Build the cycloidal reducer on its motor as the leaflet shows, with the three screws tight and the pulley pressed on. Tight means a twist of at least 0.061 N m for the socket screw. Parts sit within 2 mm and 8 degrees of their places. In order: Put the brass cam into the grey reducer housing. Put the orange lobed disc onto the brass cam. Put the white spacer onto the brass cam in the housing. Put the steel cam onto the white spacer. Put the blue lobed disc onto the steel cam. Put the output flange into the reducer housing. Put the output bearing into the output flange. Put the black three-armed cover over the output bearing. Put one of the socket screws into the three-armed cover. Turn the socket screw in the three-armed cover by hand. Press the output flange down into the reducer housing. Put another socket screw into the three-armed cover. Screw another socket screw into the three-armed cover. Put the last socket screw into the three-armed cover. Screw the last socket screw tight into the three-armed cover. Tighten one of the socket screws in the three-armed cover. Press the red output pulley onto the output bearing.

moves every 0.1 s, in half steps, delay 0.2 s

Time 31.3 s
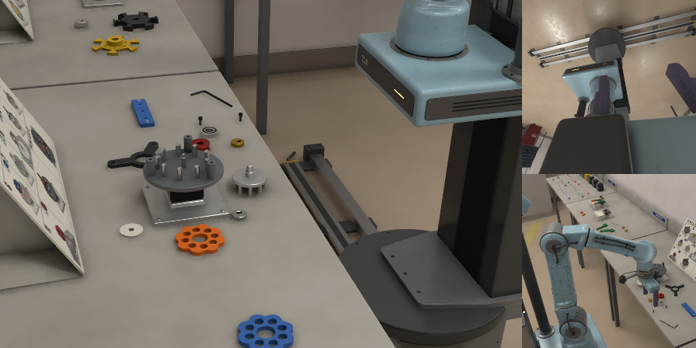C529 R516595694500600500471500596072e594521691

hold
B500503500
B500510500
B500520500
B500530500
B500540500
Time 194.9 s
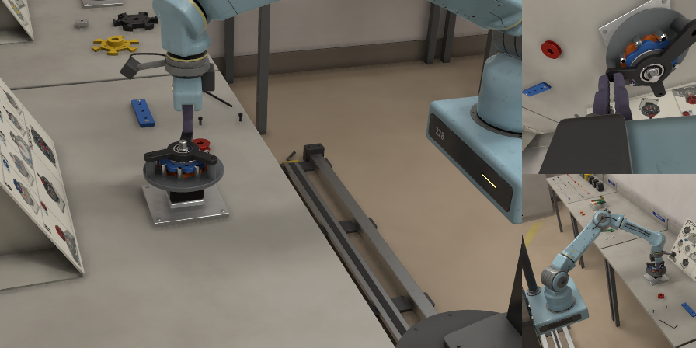C529 R475657567500600501496501400007e549578546

R500500500500524500500
hold
hold
R500500500500500500527
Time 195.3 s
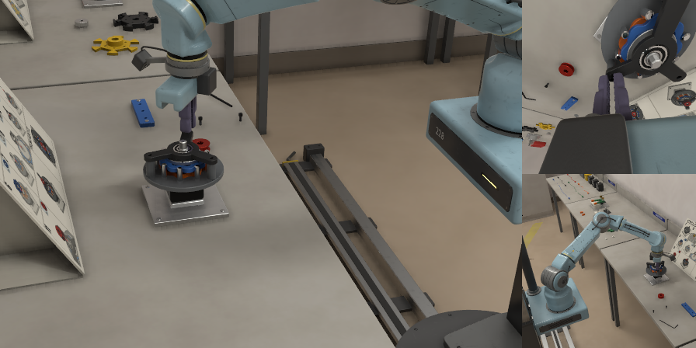C529 R475657567500600501467501406007e549580544

hold
hold
hold
hold
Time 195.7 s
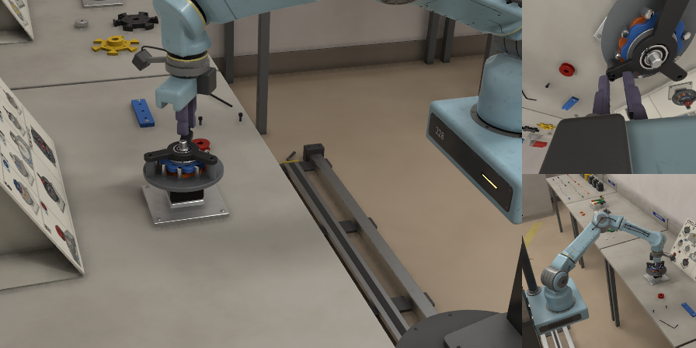C529 R475657568500600501466501406033e549580544

hold
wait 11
R500500498500486500500
R498500498500462500500
R498500496500446500500
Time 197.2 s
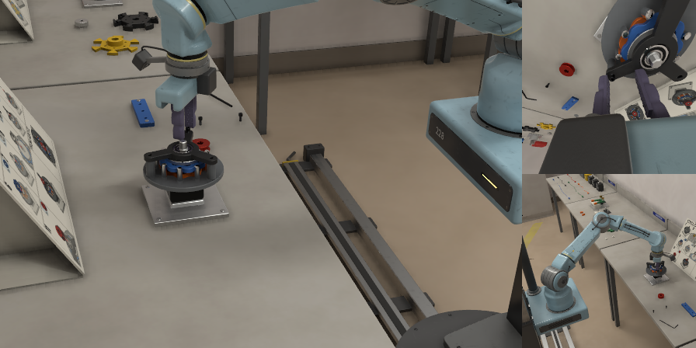C529 R475657568500600501467501406034e549580544

R498500496500440500500
R498500494498438500500
R498500494498436500500
R500500500500524500500
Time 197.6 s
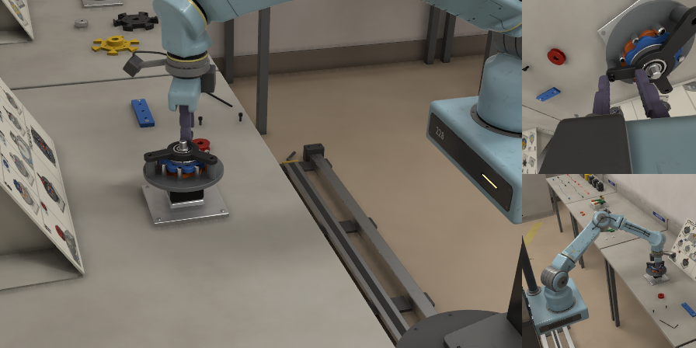C529 R475657568500600502508502400034e549576548

hold
hold
hold
hold
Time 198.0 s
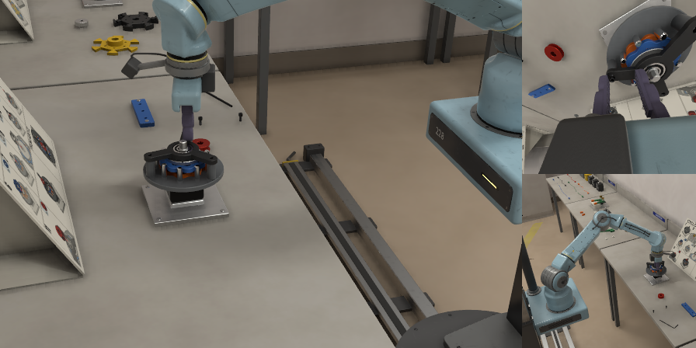C529 R475657568500600502503502400034e549577547

R500500498500504500520
R500500498500506500500
R500500498500508500500
R500500498500508500500
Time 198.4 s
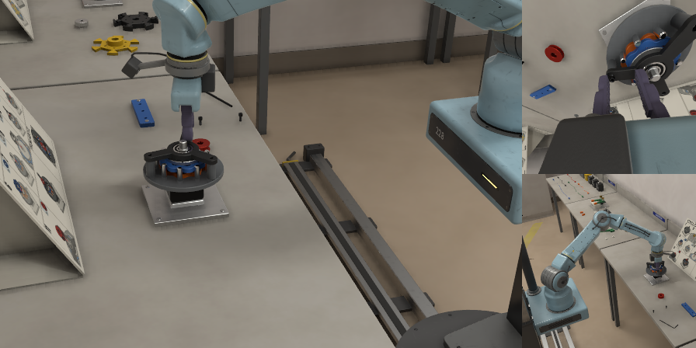C529 R475657568500600502501502400034e549577547

R499502492498508500500
R497504490498508500500
R497504492500510502500
R497504492500510502500
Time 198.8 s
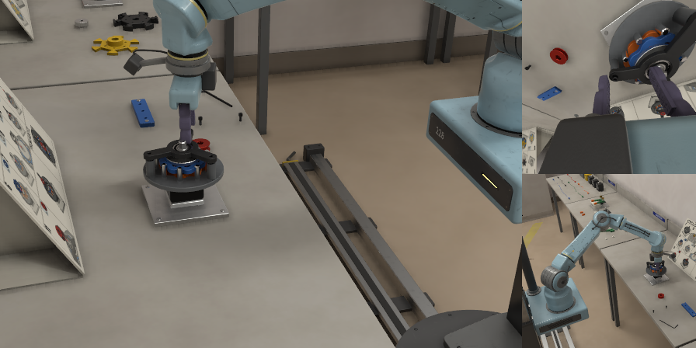C529 R476657569501600502496502400051e549577547

R497504492500508500500
R497504492498506500500
hold
R497502492500502502500
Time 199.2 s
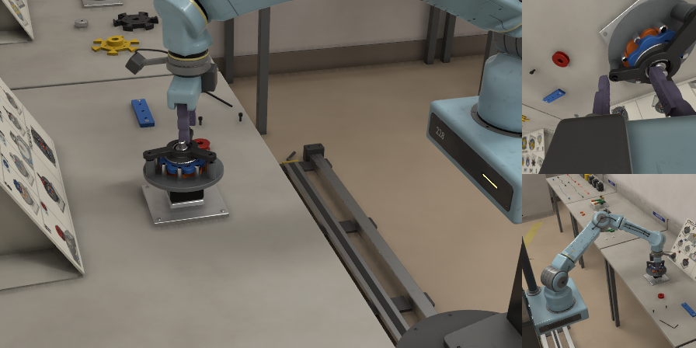C529 R476657569501600503490503401051e549578546

hold
R498502498500500500500
hold
hold
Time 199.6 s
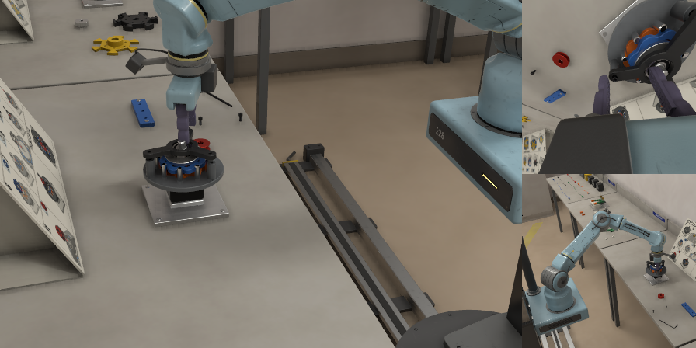C529 R476657568501600503489503401051e549578546

hold
hold
R498502496
hold
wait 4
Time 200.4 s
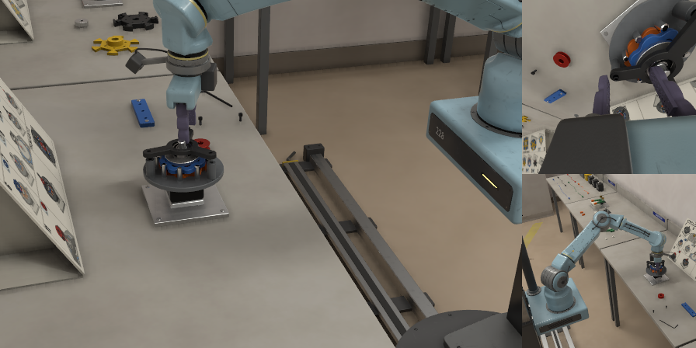C529 R476657569501600503490503401052e549578546

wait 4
R498500496
hold
hold
hold
